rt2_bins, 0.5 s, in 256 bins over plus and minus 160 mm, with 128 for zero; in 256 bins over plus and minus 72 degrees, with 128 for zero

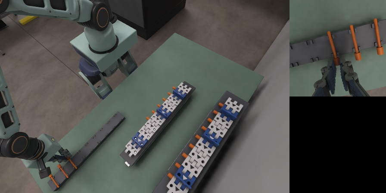R 255 -478 43, 0 0 -100, 2 -100 0, 11. Base. Camera 598 -273 708, -36 30 -88, 74 66 -8

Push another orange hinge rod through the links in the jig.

0 134 167 153 128 128 128 254 128 128 128
